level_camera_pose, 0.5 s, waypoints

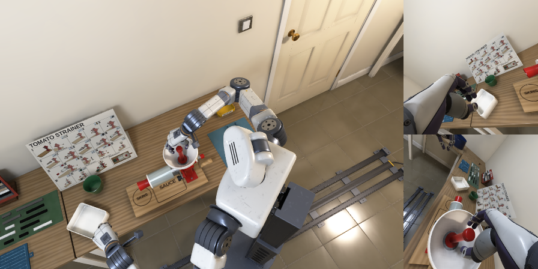R -191 1131 591, 3 100 3, -98 4 -19, 51, tips 15 14 124, 23 80 126, 6 80 125, -10 40 64, -22 39 57. L -470 1149 225, -27 93 26, 67 37 -64, 8, tips 15 -35 125, 24 -58 125, 7 -58 125, -10 -40 66, -22 -39 60. Base. Camera 2270, -6 86 51, 100 7 0
R452783398503600503402504481051t500500500i500500500m500500500r500500500l500500500 L383787306473593526567537436008t500500500i500500500m500500500r500500500l500500500 B500500500

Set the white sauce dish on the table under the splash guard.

R456764409494598479401491488051m500501500r500500502l501500502 L383787306473593526567538436009m500499501
